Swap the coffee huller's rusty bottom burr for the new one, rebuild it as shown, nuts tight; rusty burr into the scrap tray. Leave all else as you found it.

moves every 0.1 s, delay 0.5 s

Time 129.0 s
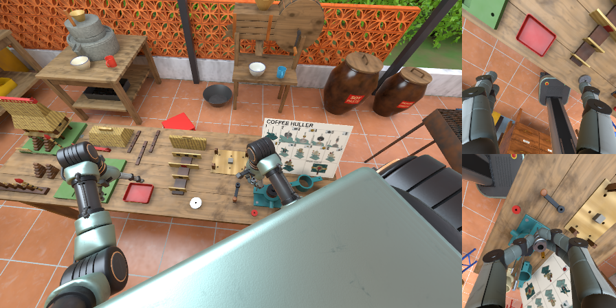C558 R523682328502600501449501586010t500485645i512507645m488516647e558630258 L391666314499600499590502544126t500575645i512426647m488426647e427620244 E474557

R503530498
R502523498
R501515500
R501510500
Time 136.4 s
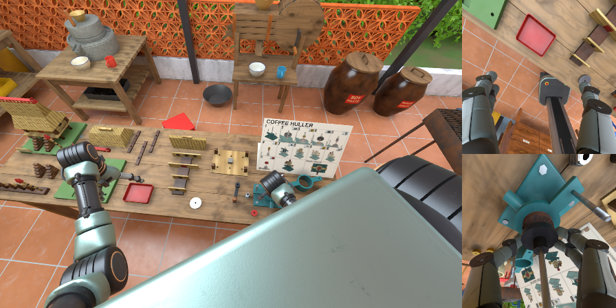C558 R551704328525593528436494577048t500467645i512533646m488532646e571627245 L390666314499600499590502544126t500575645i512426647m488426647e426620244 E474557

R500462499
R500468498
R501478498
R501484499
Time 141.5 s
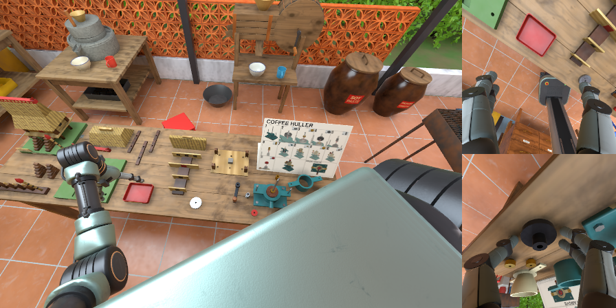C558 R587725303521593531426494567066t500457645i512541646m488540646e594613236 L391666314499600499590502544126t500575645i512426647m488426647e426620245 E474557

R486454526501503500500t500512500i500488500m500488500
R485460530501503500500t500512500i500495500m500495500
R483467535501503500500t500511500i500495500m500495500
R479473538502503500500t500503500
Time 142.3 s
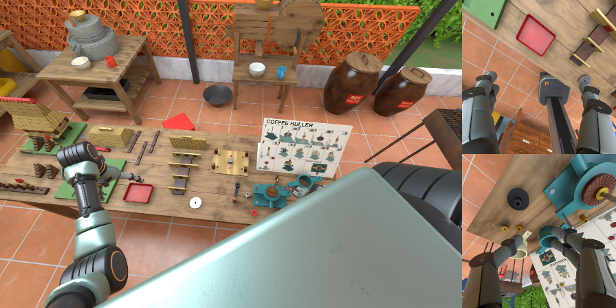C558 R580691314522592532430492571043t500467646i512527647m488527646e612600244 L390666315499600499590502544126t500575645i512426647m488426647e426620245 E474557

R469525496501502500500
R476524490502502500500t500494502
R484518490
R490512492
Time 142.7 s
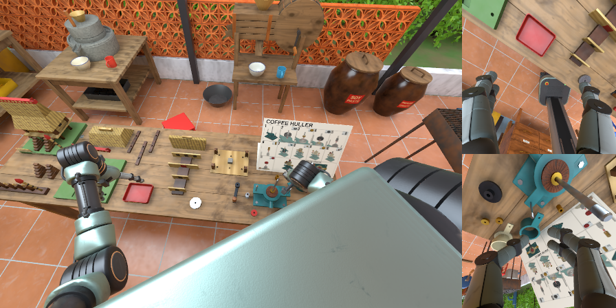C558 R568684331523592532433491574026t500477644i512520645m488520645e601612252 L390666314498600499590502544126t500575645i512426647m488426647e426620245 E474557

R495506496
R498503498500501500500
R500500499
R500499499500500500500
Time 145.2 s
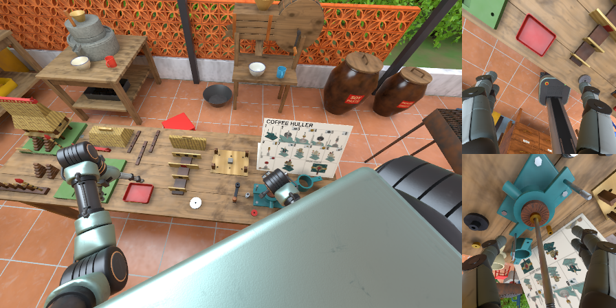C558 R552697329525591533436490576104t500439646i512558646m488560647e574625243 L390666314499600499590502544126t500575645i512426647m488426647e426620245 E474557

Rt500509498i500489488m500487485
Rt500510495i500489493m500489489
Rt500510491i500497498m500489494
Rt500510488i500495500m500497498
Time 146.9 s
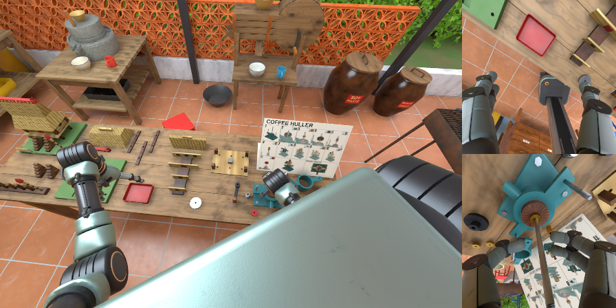C558 R553698329525591533436490576034t500473630i512524630m488524631e574625243 L390666314499600499590502544126t500575645i512426647m488426647e426620245 E474557

R501505500
R501503501
hold
hold
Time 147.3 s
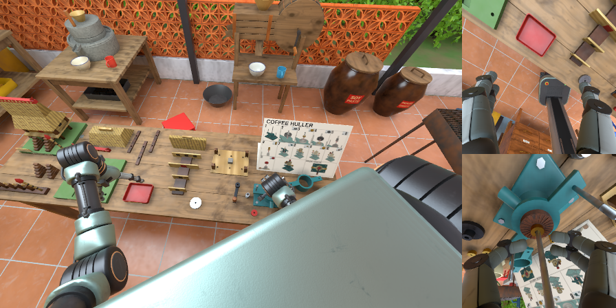C558 R552707329525591533436490576033t500474630i512524630m488524631e571627244 L390666314499600499590502544126t500575645i512426647m488426647e426620244 E474557

Rm500499500
Rt500505500i500496501m500495500
hold
Ri500495500m500495500
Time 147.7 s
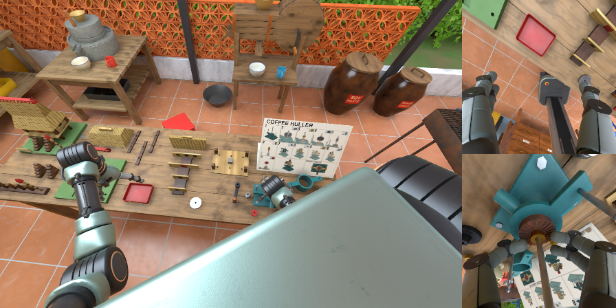C558 R552710330525591533436490576033t500474630i512524630m488524631e570627246 L390666314499600499590502544126t500575645i512426647m488426647e426620245 E474557

Rt500503500i500495500m500495500
R500499499i500495500m500495500
Rt500503500i500495500m500495500
Rt500503500i500495500m500495500
Rt500504500i500495500m500495500
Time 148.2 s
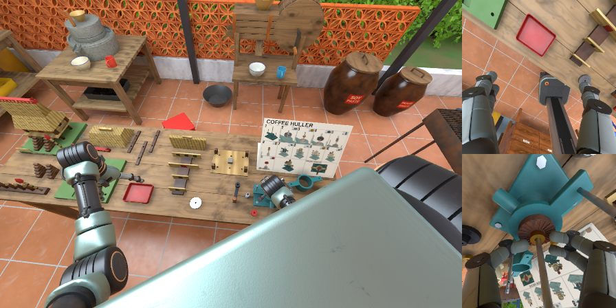C558 R553710330525591533436490576027t500478630i512522631m488521631e570627246 L391666314499600499590502544126t500575645i512426647m488426647e426620245 E474557

Rt500504500i500495500m500495500
Rt500499499i500500499m500495499
Rt500499499i500500499m500495500
Rm500495500
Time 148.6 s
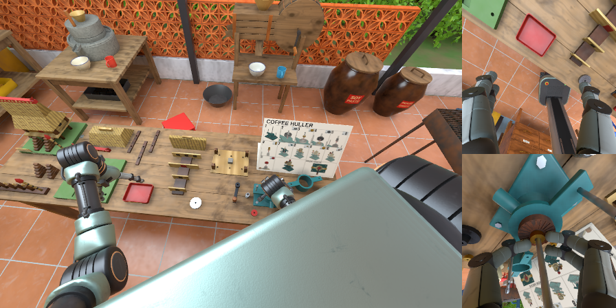C558 R553710330525591533436490576018t500481630i512516631m488515631e570627246 L390666314499600499590502544126t500575645i512426647m488426647e426620245 E474557

Rt500503499i500498499m500500499
Rt500505498i500496498m500500498
Rt500506497m500500498
Rt500504498
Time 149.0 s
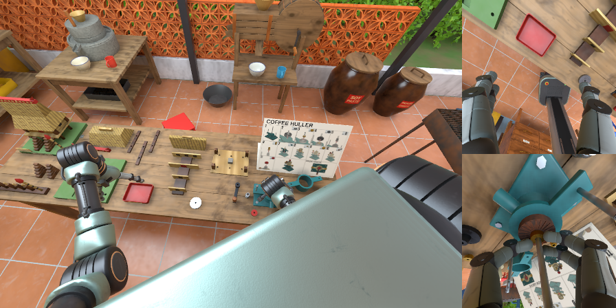C558 R552710330525591533436490576013t500482631i512514632m488510631e570627246 L391666314499600499590502544126t500575645i512426647m488426647e426620245 E474557

Rt500504498i500495498m500499500
hold
hold
R500493499
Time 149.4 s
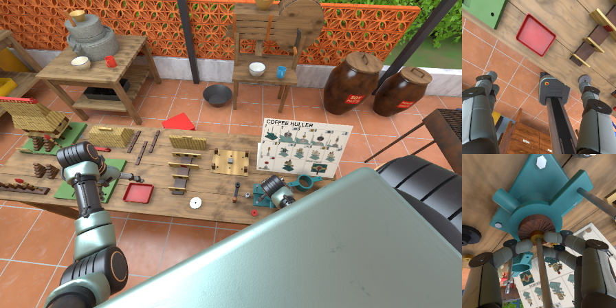C558 R552710330525591533436490576011t500483630i512515631m488507629e570627246 L390666314499600499590502544126t500575645i512426647m488426647e426620245 E474557

R500485499i500494498
R500476500t500505498
R500469500
R501463499
R501459499
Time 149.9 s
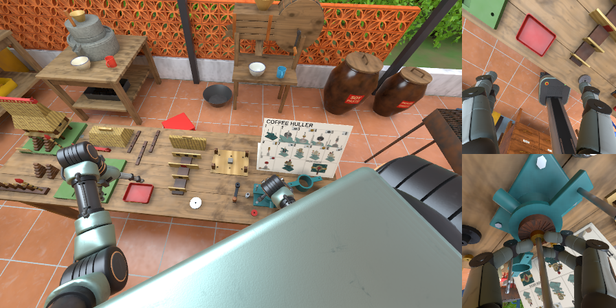C558 R552710330525591533436490576010t500483629i512515631m488506629e570627246 L390666314499600499590502544126t500575645i512426647m488426647e426620245 E474557

R502457499
R503458499
R502461499
R501465498i500493496
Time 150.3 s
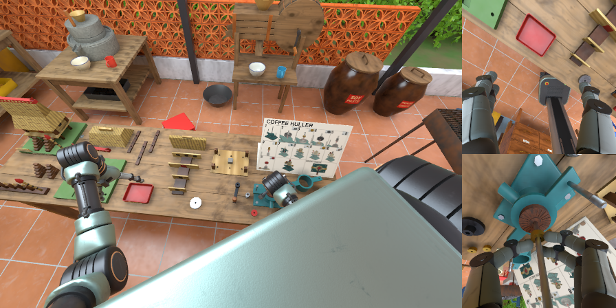C558 R552701330524591533436490576010t500483630i512515632m488506629e573626244 L390666314499600499590502544126t500575645i512426647m488426647e426620245 E474557

R500474498
R500482499
R500489499
R500494499
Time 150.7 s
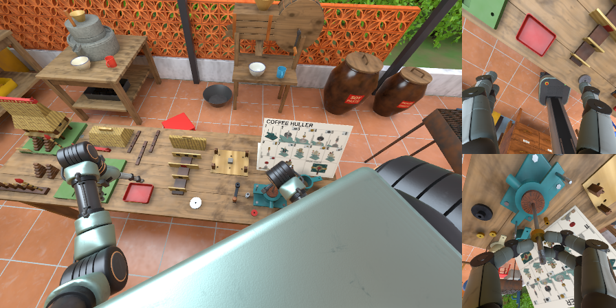C558 R553683330524591533436489576009t500484630i512515632m488506629e579624244 L391666314499600499590502544126t500575645i512426647m488426647e426620245 E474557

hold
hold
hold
hold
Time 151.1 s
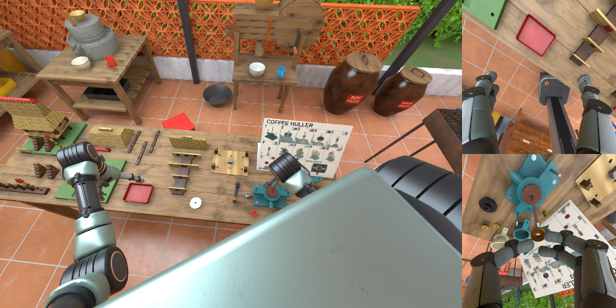C558 R553671330524591533436490576009t500484630i512515632m488506629e583622246 L390666314499600499590502544126t500575645i512426647m488426647e426620244 E474557

R511496496500501501500
R523494491498501502500
R533506486497501503500
R539521484496502504500
R540530486496502504500t500503499i500496499m500499500
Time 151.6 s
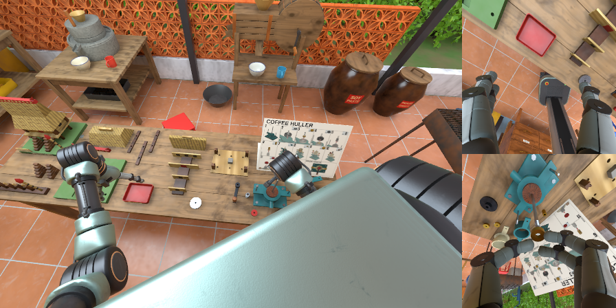C558 R553670330525591533436490576009t500484630i512515632m488506629e584622246 L390666314499600499590502544126t500575645i512426647m488426647e426620245 E474557

R537533488496502504500m500498500
R537536488496502504500t500503502i500498502m500498502
R537537487497502504500t500503502i500497502
R535540486497502504500t500504501
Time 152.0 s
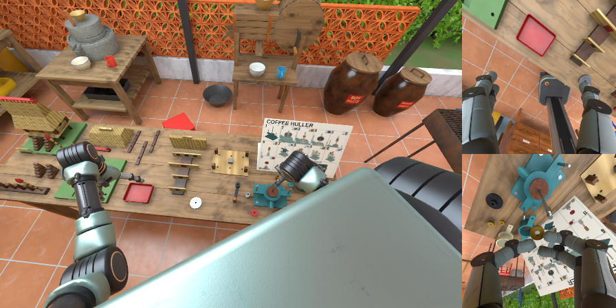C558 R562670326523592531437490577006t500486629i512512630m488506629e602612251 L391666314499600499590502544126t500575645i512426647m488426647e426620245 E474557

R531543486496502504500t500505500i500497500
R527546490496502504500t500501499i500499499m500499499
R523547494497502504500t500503498i500498498m500497498
R517546494497502504500i500497499
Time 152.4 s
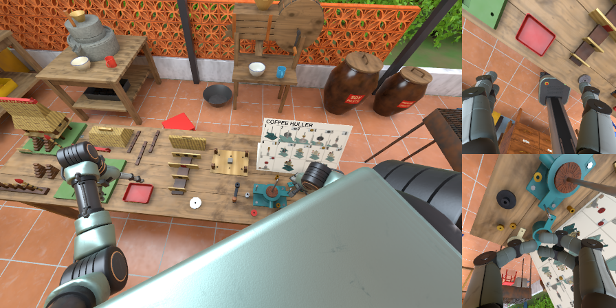C558 R578685321518595524441491580000t500489628i512508629m488504629e617595257 L390666314499600499590502544126t500575645i512426647m488426647e426620245 E474557

R510541495497501503500
R506534496497501502500
R503525498498501502500
R502517498i500499499
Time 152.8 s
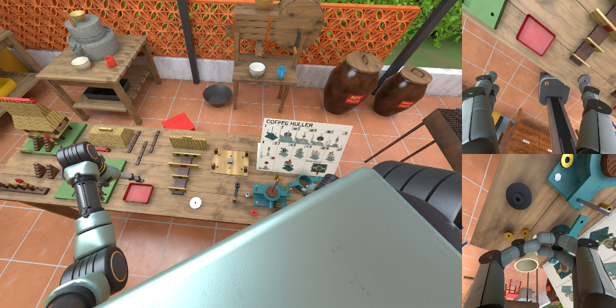C558 R592704316513597518444492582000t500493629i512505630m488504631e615597254 L390666314499600499590502544126t500575645i512426647m488426647e426620245 E474557

R501510498t500502499
R501506498
R501503498
Rt500497500i500504500m500504500
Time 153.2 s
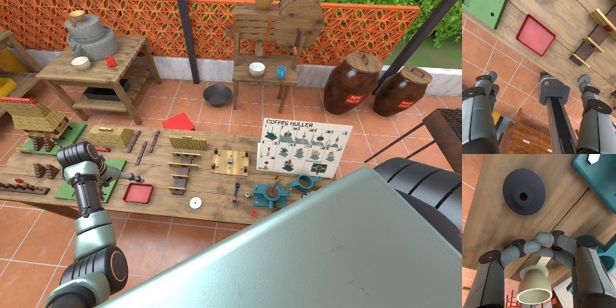C558 R597723314509599513446493584000t500494628i512503630m488503630e605609254 L390666314499600499590502544126t500575645i512426647m488426647e426620245 E474557

Rt500488501i500514501m500514501
Rt500482501i500517501m500516500
Rt500484501i500517501m500518500
hold
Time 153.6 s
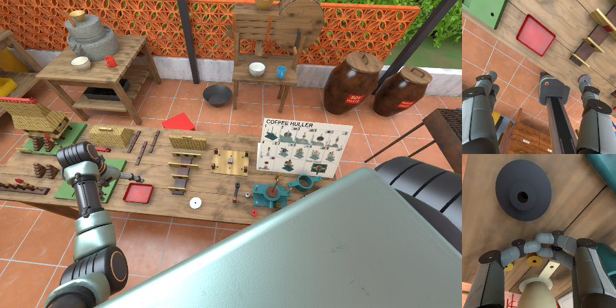C558 R598729314507599513446493584000t500494628i512503630m488503630e601613255 L390666314499600499590502544126t500575645i512426647m488426647e426620245 E474557

hold
hold
hold
hold
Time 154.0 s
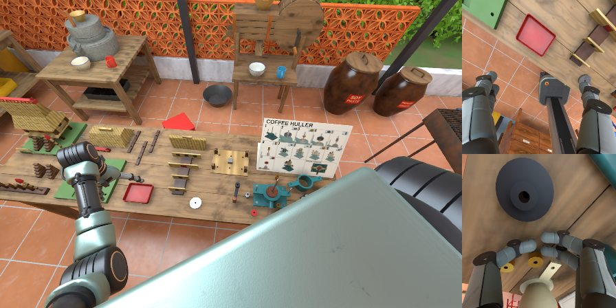C558 R598729314508599512447493584012t500484629i512513630m488513630e601613255 L390666314499600499590502544126t500575645i512426647m488426647e426620245 E474557

hold
hold
hold
hold
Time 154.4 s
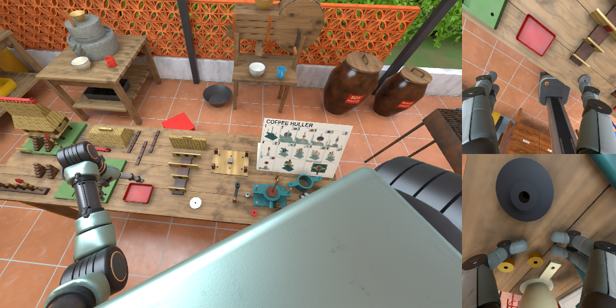C558 R598729314508599512447493584033t500475629i512524631m488524630e601613255 L390666314499600499590502544126t500575645i512426647m488426647e426620245 E474557

R500487500501501502500
R500475500502504505500t500501500m500499500
R498469498503511512500
R494470497504517520500
R487476495505520524500i500499500
R481482493506520524500
R478488492505518521500
R479494493505516518500
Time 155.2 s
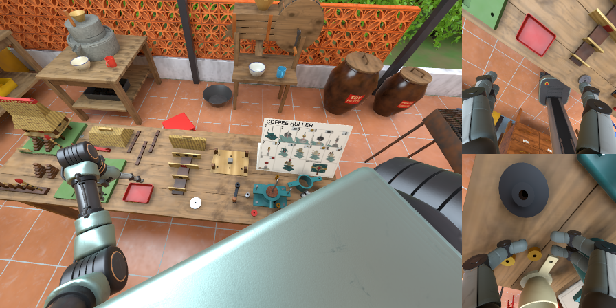C558 R598724314505599514449491585032t500475629i512524631m488524630e606609254 L390666314499600499590502544126t500575645i512426647m488426647e426620244 E474557

R478498493504515517500
R479500492504514517500
R480501494504513516500
R479501495504514516500
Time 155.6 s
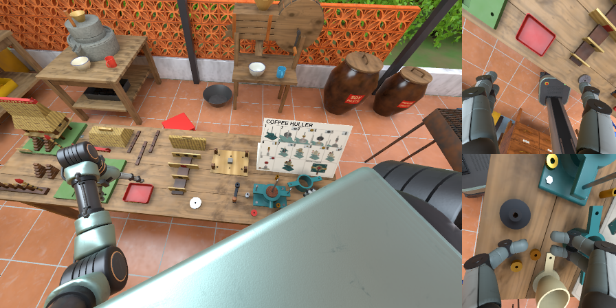C558 R592715312478595523480473594031t500476629i512524631m488523630e616596253 L390666314499600499590502544126t500575645i512426647m488426647e426620245 E474557

R478503493504515518500
R476505491505517520500
R476506492506516519500
R479506494505514516500
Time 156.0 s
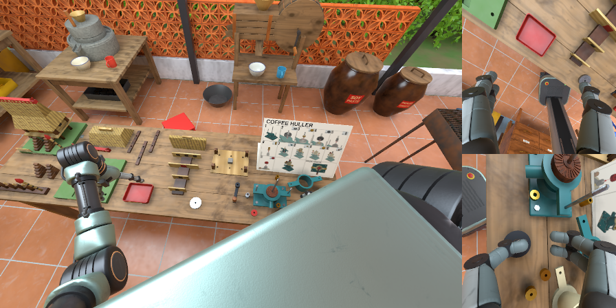C558 R582714309461585535509466594031t500476629i512523631m488523630e614598247 L390666314499600499590502544126t500575645i512426647m488426647e426620245 E474557

R485504496503510511500
R493501498501505505500
hold
hold
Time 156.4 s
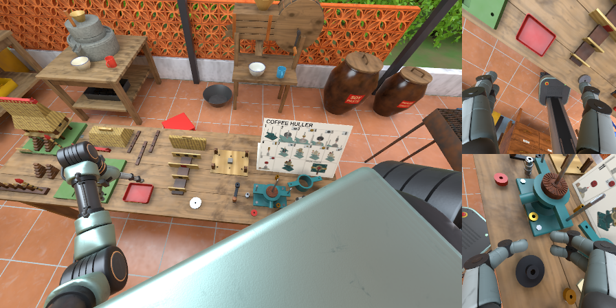C558 R572716307450571550539467586031t500476629i512523631m488523630e605605240 L390666314499600499590502544126t500575645i512426647m488426647e426620245 E474557

hold
hold
Ri500501500m500500501
Rt500494506i500506506m500506506
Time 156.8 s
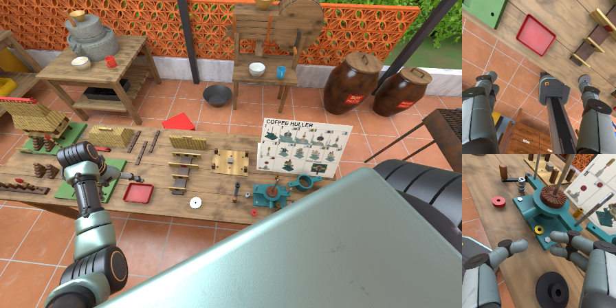C558 R565717306448560561557471577031t500476629i512523631m488523630e597611237 L390666315499600499590502544126t500575645i512426647m488426647e426620245 E474557

Rt500481514i500522515m500521515
Rt500462516i500539516m500539516
Rt500460511i500543510m500543510
hold
Rt500483499i500515499m500515499
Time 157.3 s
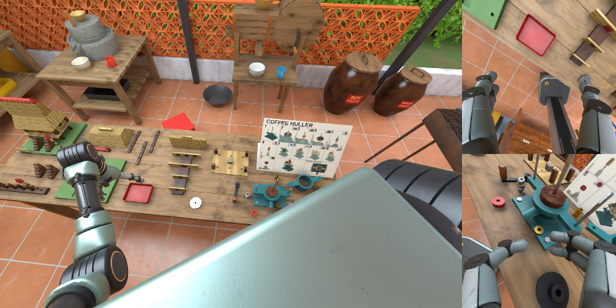C558 R565717306448560561557471577031t500475630i512523631m488524631e597611237 L390666315499600499590502544126t500575645i512426647m488426647e426620245 E474557

Ri500504499
hold
Rt500504500i500496500m500496500
R500501499501501502500t500512500i500488500m500488500
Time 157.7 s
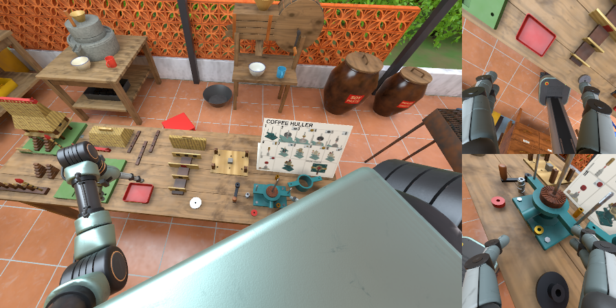C558 R565717306448560561557471577112t500436647i512566648m488566648e597611237 L390666315499600499590502544126t500575645i512426647m488426647e426620245 E474557

R499502500502502503500
R498501500502502502500t500509499i500490499m500490499
Rt500506499i500490499m500490499
Rt500506499i500490499m500489499
Rt500506500i500489500m500488500
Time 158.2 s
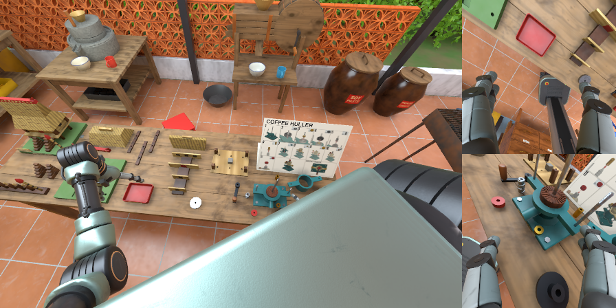C558 R565718306448560561557472577126t500428646i512571647m488572647e597611237 L390666315499600499590502544126t500575645i512426647m488426647e426620245 E474557

R498502501t500506500i500488500m500487500
R496504503501501500500t500507500i500487500m500487500
R493507506t500508500i500488500m500488500
R492509507t500509500i500488500m500488500
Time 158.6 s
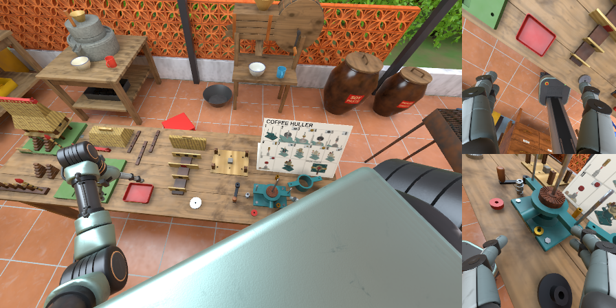C558 R565718306448557563560472575100t500440646i512557647m488557647e595613237 L390666315499600499590502544126t500575645i512426647m488426647e426620245 E474557

R493508507t500509500i500488500m500488500
R494507506t500509500i500488500m500488500
R496505504t500509500i500488500m500488500
R497502502t500511500i500495500m500495500
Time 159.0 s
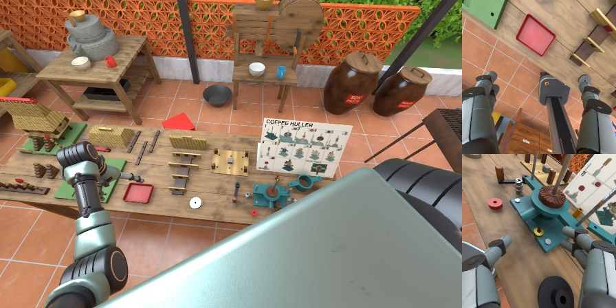C558 R564720307448557564560471574078t500448646i512543646m488542646e594614238 L390666315499600499590502544126t500575645i512426647m488426647e426620245 E474557

R499500500t500512500i500495500m500495500
Rt500512500i500496500m500497500
Rt500505500i500499500m500499500
Rt500506499i500493499m500493499
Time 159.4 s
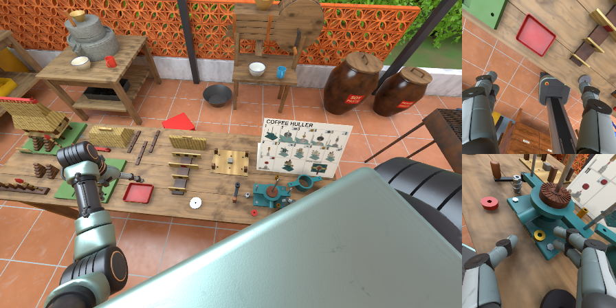C558 R561723310448556564560471574054t500458646i512529647m488529646e590618241 L390666314499600499590502544126t500575645i512426647m488426647e426620245 E474557

Rt500504500i500499500m500499500
Rt500509498i500494499m500495499
Rt500502500i500501500m500502500
R500498500t500501500
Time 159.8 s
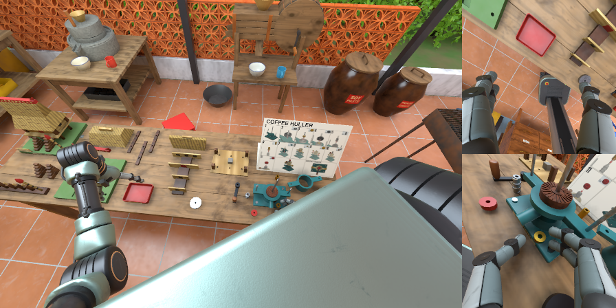C558 R560724311448557564560471574034t500471646i512523647m488523646e589619242 L390666314499600499590502544126t500575645i512426647m488426647e426620245 E474557

R499498502m500502501
R498499504
R496500505
R497502504
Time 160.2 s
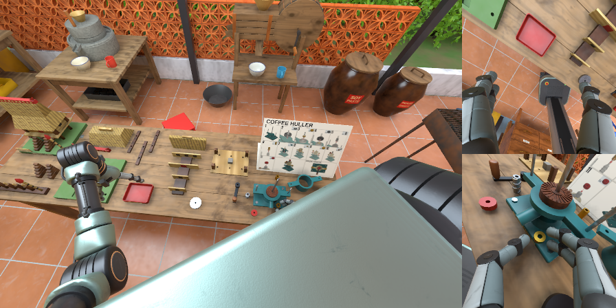C558 R560724311448557564560471574024t500478645i512519646m488519646e589619242 L390666314499600499590502544126t500575645i512426647m488426647e426620245 E474557

R497503503
R498503502
R498502500
R499501499
